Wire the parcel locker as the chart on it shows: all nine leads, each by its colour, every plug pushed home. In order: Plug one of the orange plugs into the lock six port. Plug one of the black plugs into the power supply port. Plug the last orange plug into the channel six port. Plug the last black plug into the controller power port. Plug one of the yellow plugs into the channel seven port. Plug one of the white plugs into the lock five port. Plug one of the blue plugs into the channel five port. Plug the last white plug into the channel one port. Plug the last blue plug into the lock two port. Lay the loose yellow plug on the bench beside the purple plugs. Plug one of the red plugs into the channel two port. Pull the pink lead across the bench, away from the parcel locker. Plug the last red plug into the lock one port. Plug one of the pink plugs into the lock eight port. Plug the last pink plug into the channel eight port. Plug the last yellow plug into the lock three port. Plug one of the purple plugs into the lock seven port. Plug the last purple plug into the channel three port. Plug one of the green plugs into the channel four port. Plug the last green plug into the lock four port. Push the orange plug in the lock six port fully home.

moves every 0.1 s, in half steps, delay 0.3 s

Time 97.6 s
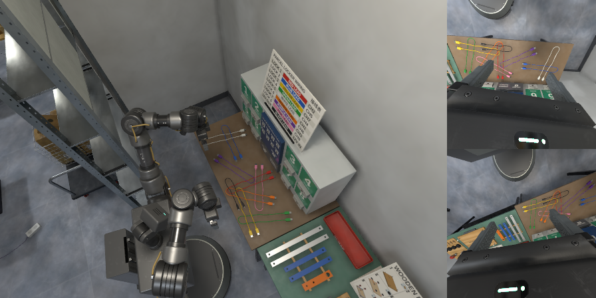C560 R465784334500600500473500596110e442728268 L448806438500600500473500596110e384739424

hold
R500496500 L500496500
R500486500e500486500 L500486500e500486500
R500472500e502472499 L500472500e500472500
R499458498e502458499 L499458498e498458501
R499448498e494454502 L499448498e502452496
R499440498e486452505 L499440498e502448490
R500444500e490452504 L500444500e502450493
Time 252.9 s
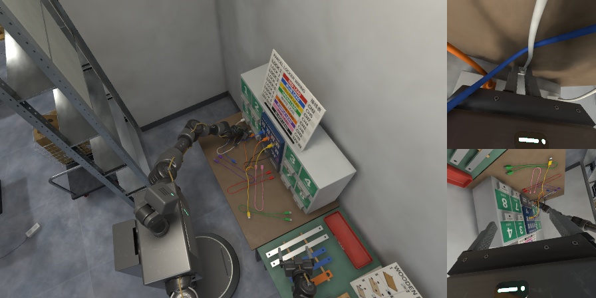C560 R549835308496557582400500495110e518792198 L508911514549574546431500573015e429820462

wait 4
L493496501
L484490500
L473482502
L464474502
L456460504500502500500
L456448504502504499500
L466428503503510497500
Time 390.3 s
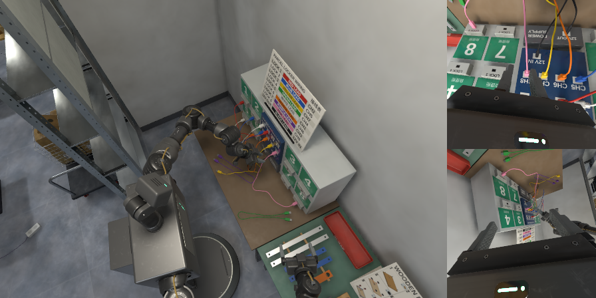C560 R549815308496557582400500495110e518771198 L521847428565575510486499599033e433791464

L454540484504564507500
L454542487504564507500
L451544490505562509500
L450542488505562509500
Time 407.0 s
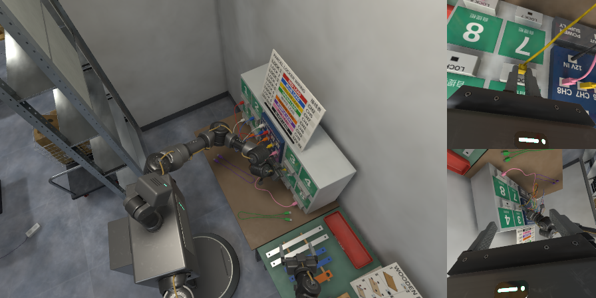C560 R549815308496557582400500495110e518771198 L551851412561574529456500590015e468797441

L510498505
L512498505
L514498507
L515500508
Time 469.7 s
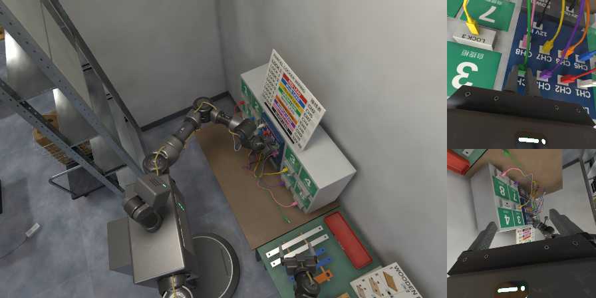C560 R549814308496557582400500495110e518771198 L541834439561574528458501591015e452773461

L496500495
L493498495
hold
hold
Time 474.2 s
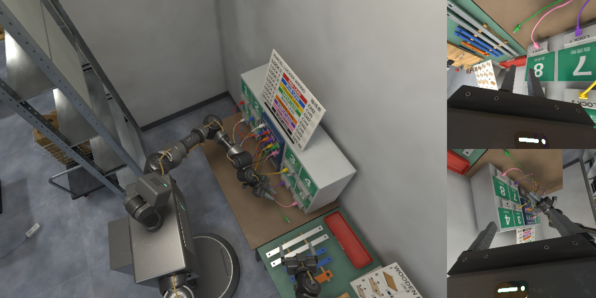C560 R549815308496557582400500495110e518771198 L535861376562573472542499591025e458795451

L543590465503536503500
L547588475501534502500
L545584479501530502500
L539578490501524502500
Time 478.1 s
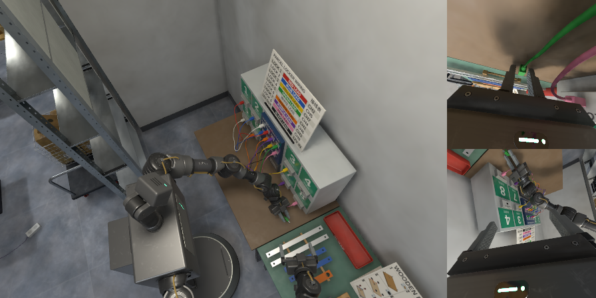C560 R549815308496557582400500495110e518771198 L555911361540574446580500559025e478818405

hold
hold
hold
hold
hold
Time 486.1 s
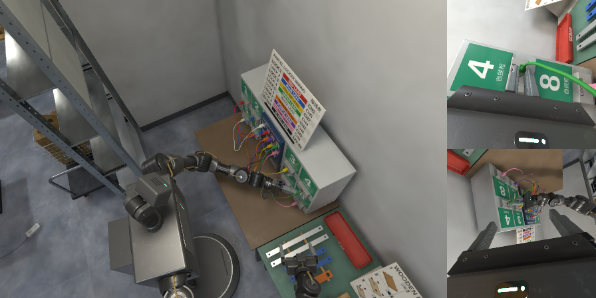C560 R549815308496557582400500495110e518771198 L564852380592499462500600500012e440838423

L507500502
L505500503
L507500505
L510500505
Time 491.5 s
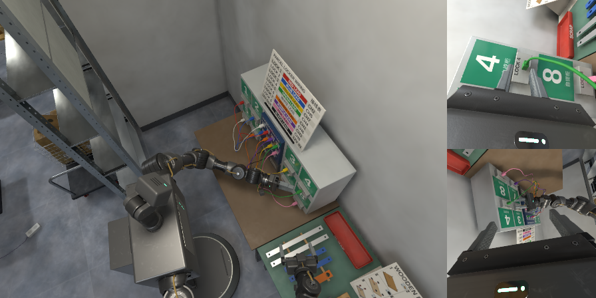C560 R549815308496557582400500495110e518771198 L560850384593500462501600500034e436837428

L425460454
L424466450500500500504
L424480447
L427492450
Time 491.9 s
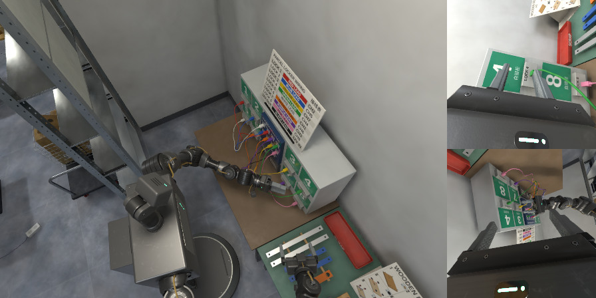C560 R549815308496557582400500495110e518771198 L547840378593500462500600500049e427836432

L434504454e454516484
L440506462499500498504
L447508464
L454508466
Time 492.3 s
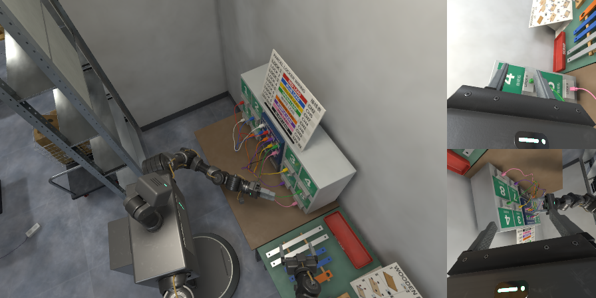C560 R549815308496557582400500495110e518771198 L533836368593500462500600500053e417839430

L461508470
L465508475
L472506480
L477504483500502500506
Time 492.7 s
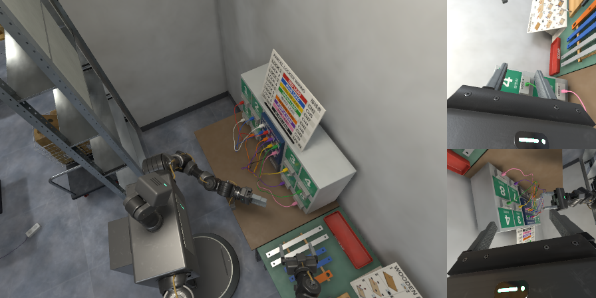C560 R549815308496557582400500495110e519771198 L523838361593500462500600500057e409842427

L484502488
L489502491
L496502495500500500496
hold
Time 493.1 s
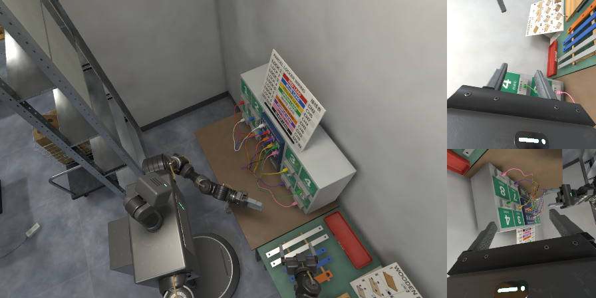C560 R549815308496557582400500495110e519771198 L517839357592499462500600500058e405844424

hold
hold
hold
hold
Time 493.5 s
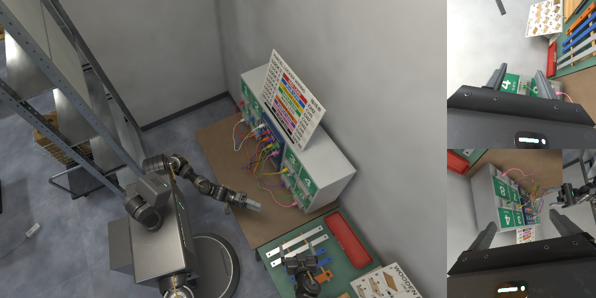C560 R549815308496557582400500495110e518771198 L516839356592500462500600500059e404844423

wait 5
L495502507503500500500
L492504515506500500503
L485506529511498501500
L480508538515498502494
L474510552521500503500
L470512563525500505491e476452566
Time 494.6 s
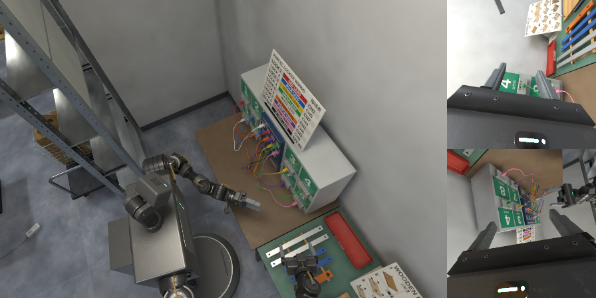C560 R549815308496557582400500495110e518771198 L516840358592501462500600502062e403843425

L465516578531500505500
L460518588537500505496
L455522595539500505500
L452522597541498507497
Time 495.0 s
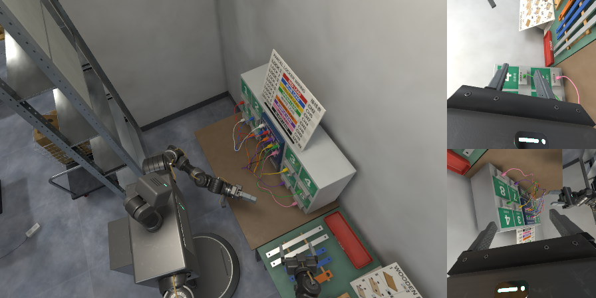C560 R549815308496557582400500495110e518771198 L510842369593508463498599517053e399837434

L454522599539498505500
L455522600539500505497
L455522600539500505500
L454522602541498507497
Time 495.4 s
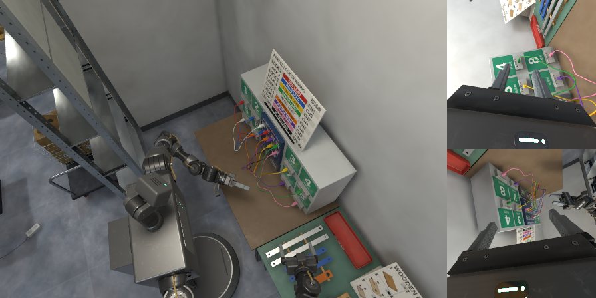C560 R549815308496557582400500495110e518771198 L502846387592521467494591542046e391823448

L454522602541498507500
L452526600539500505500
L454530599537500505500
L454534602537498505496
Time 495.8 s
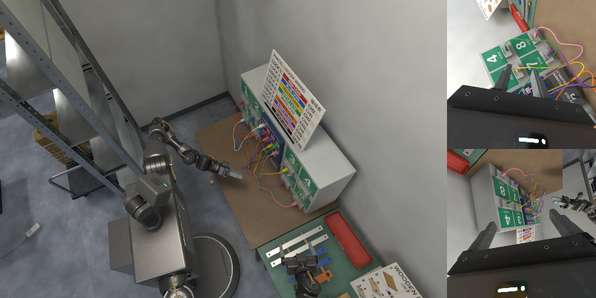C560 R549815308496557582400500495110e518771198 L493850407591533475490576564040e384805459

L458536603535498507500
L459540608534498505500
L460540609534498505500
L459542608534498505496
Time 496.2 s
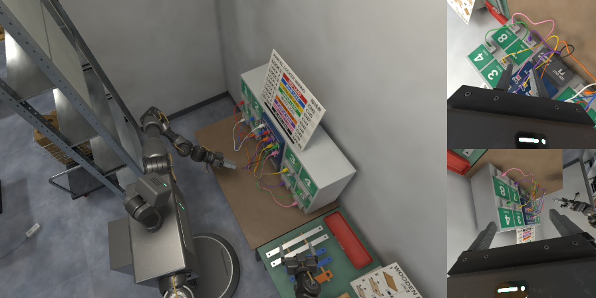C560 R549815308496557582400500495110e518771198 L484856426590541484488557581036e381790465

L460542607535498507500
L462542605534498505500
L460544607534498505500
L459542605534498505496
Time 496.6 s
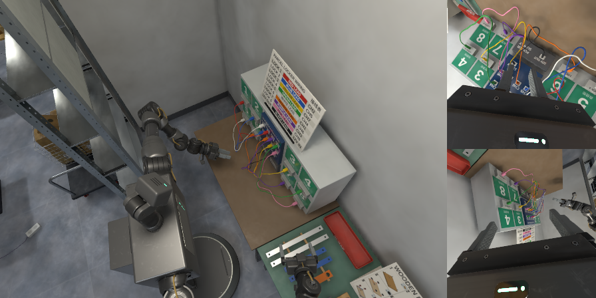C560 R549815308496557582400500495110e518771198 L477863445588546493486540591032e381782467

L460540607534498505500
L466540604532498506500
L486542603524494503500e502540490
L512544599517490501500
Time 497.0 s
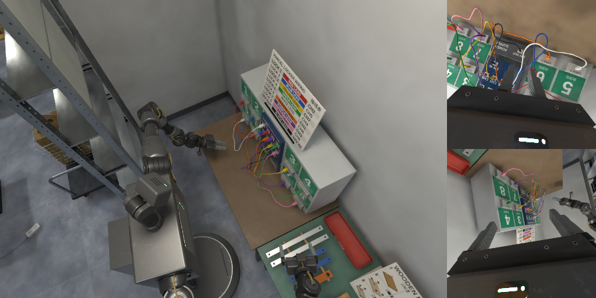C560 R549815308496557582400500495110e518771198 L468872468587550506484515598028e380782467

L535544594509486498500
L549546593503484497500
L558546590500484497500
L565544584500484497500
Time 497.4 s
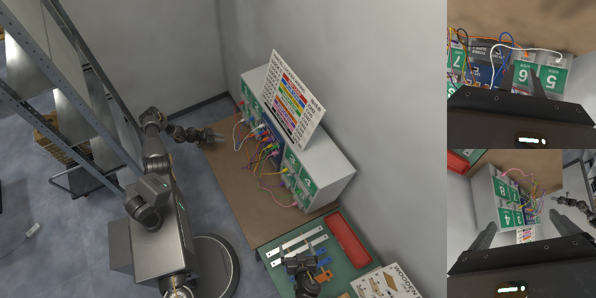C560 R549815308496557582400500495110e518772198 L467880487585549517481500598028e380789465

L575534565502484499500
L583522547500486500500
L583514531500488500500
L575512522500490500500
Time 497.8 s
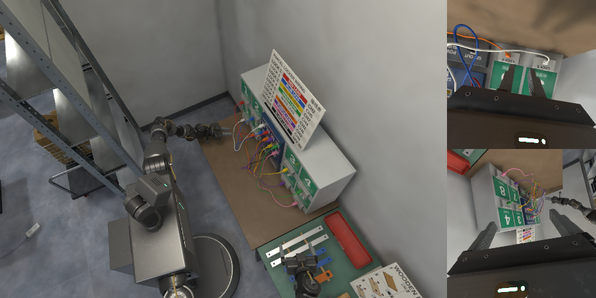C560 R549815308496557582400500495110e519772198 L476888503585547525472500596028e387805460

L563510514498492501500
L553508515498492501500
L542506514
L533506511501496502500
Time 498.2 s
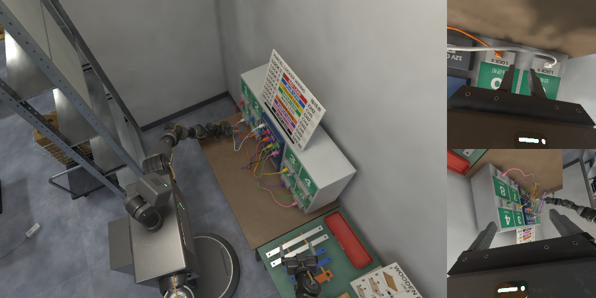C560 R549815308496557582400500495110e518772198 L493892510583547532464500593028e401815456

L522502507
L514502504500498500500
hold
L503500500
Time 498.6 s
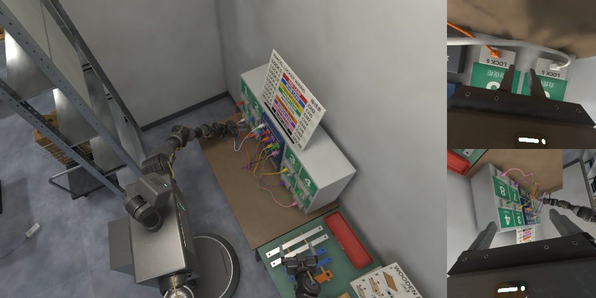C560 R549815308496557582400500495110e518772198 L500893513581547534461500592028e411819454

hold
hold
hold
hold
hold
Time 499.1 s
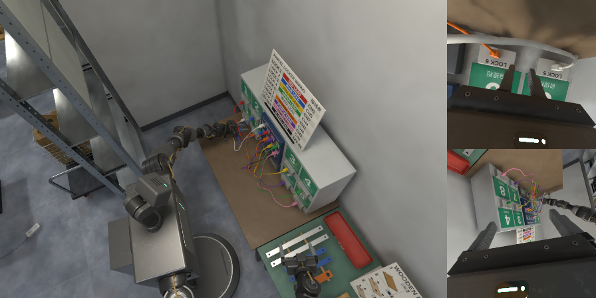C560 R549815308496557582400500495110e518772198 L502894513581547535461500592028e413819453

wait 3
L502500496500498500500
L506500492
L511500485500498500500
L514502482500498500500
L517502477500496500500
L519502476e503500497
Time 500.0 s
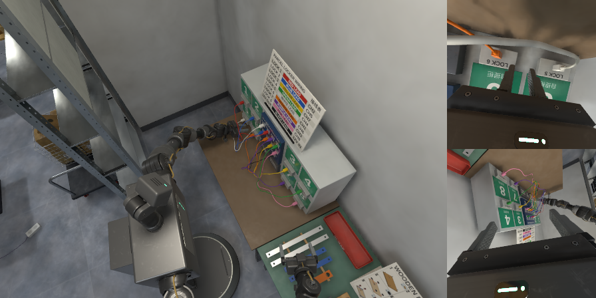C560 R549815308496557582400500495110e518772198 L503894512581547535460500592028e413819453

L520502472500496500500
L519500470
L519502467
L516502470
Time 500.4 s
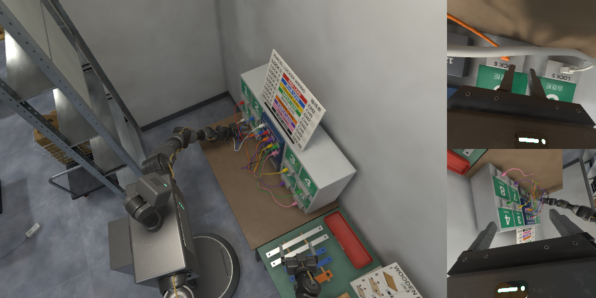C560 R549815308496557582400500495110e518771198 L506894508580547537458500591028e413820452

L516508476
L512514484
L509516492
L503516497
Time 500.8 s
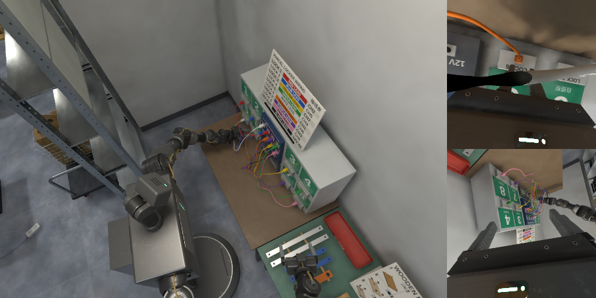C560 R549815308496557582400500495110e518771198 L510894503580547538457500590028e413821452

L502514499
L501508502
hold
hold
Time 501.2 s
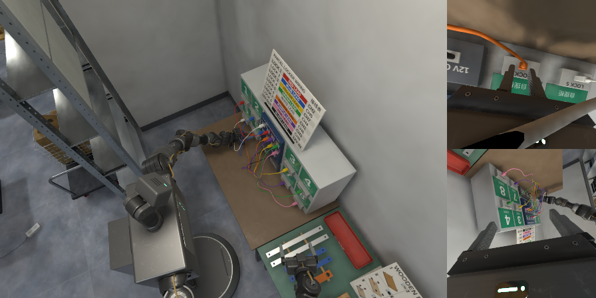C560 R549815308496557582400500495110e518771198 L511897501580547538457500590028e415823449

hold
L500500500
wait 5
L500500500500500500472
hold
hold
hold
hold
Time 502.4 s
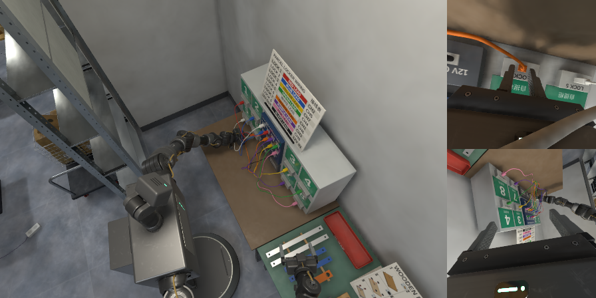C560 R549815308496557582400500495110e518771198 L512899501580547538457500590028e416824449

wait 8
L503500500
L504500502
L507500502
L508500503
L511500504
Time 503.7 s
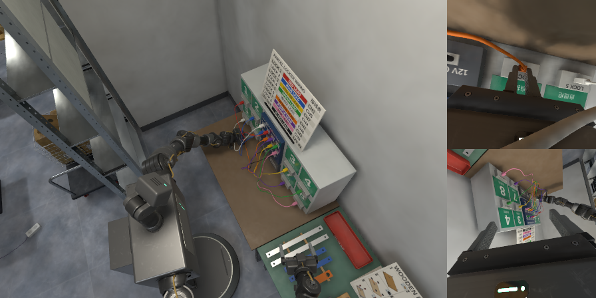C560 R549815308496557582400500495110e518771198 L512899501580547538457500590015e417824449

L512500505
L514502507
L514502507
hold
